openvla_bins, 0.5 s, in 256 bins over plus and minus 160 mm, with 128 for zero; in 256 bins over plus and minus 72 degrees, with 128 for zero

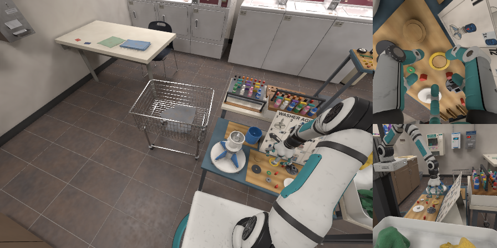R 549 204 908, 0 62 79, 93 29 -23, 71, tips 0 -44 147, 41 -13 146, 26 36 146, -25 35 146, -42 -14 147. Base. Camera 1645, 0 -62 -79

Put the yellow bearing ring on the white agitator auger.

141 143 141 128 128 129 116 128 128 128 128 128 128 128 128 128 128 128 128 128 128 128 128 128 128
